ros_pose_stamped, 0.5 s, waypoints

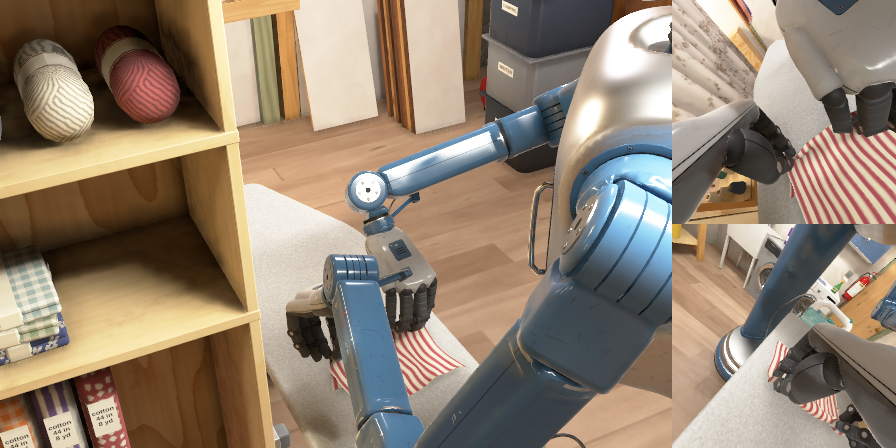R 464 -309 927, -3 3 -100, -79 62 4, 0, tips 21 57 176, 31 76 179, 6 71 177, -18 70 173, -39 73 155. L 584 -175 928, -4 2 -100, -79 62 4, 0, tips 19 -55 175, 31 -70 178, 6 -71 176, -17 -70 172, -39 -73 155. Camera 84 985 2028, 32 -78 -54, -93 -36 -5
right_pose: {position: {x: 0.4642, y: -0.3086, z: 0.9273}, orientation: {x: 0.437, y: -0.899, z: -0.020, w: 0.010}}
right_gripper: {position: 0.0000}
right_thumb: {thumb_x: 0.0214, thumb_y: 0.0573, thumb_z: 0.1765}
right_index: {index_x: 0.0311, index_y: 0.0755, index_z: 0.1792}
right_middle: {middle_x: 0.0056, middle_y: 0.0715, middle_z: 0.1774}
right_ring: {ring_x: -0.0180, ring_y: 0.0698, ring_z: 0.1731}
right_little: {little_x: -0.0392, little_y: 0.0730, little_z: 0.1548}
left_pose: {position: {x: 0.5844, y: -0.1755, z: 0.9277}, orientation: {x: 0.437, y: -0.899, z: -0.017, w: 0.013}}
left_gripper: {position: 0.0000}
left_thumb: {thumb_x: 0.0194, thumb_y: -0.0551, thumb_z: 0.1753}
left_index: {index_x: 0.0312, index_y: -0.0704, index_z: 0.1781}
left_middle: {middle_x: 0.0058, middle_y: -0.0714, middle_z: 0.1762}
left_ring: {ring_x: -0.0174, ring_y: -0.0696, ring_z: 0.1724}
left_little: {little_x: -0.0394, little_y: -0.0726, little_z: 0.1553}

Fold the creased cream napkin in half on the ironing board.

right_pose: {position: {x: 0.4886, y: -0.3306, z: 0.9082}, orientation: {x: 0.437, y: -0.899, z: -0.021, w: 0.012}}
right_thumb: {thumb_x: 0.0229, thumb_y: 0.0718, thumb_z: 0.1712}
right_index: {index_x: 0.0292, index_y: 0.0659, index_z: 0.1755}
right_middle: {middle_x: 0.0058, middle_y: 0.0701, middle_z: 0.1760}
right_ring: {ring_x: -0.0181, ring_y: 0.0724, ring_z: 0.1731}
right_little: {little_x: -0.0396, little_y: 0.0750, little_z: 0.1553}
left_pose: {position: {x: 0.6106, y: -0.1988, z: 0.9084}, orientation: {x: 0.437, y: -0.899, z: -0.021, w: 0.013}}
left_thumb: {thumb_x: 0.0226, thumb_y: -0.0666, thumb_z: 0.1715}
left_index: {index_x: 0.0292, index_y: -0.0634, index_z: 0.1751}
left_middle: {middle_x: 0.0058, middle_y: -0.0725, middle_z: 0.1760}
left_ring: {ring_x: -0.0179, ring_y: -0.0721, ring_z: 0.1729}
left_little: {little_x: -0.0394, little_y: -0.0746, little_z: 0.1553}
